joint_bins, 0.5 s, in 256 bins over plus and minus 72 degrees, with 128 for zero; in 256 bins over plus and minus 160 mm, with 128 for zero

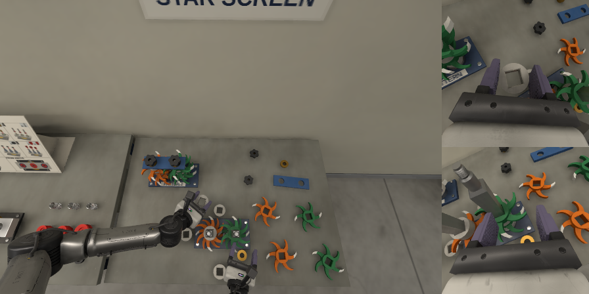R joints -21 21 -70 106 -76 -85 -80, 152 -83 142, 85 -26 -46, -29 -96 0, 67. L joints 24 42 -90 113 -29 -43 -105, 329 75 153, 64 -50 -59, -62 -79 0, 51. Torso joints 593. Base. Head 0 66. Camera 219 0 919, 41 0 -91, 0 -100 0

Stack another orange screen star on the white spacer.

128 155 125 132 129 140 145 182 123 116 129 157 131 81 117 116 128 128 128 128 128 128
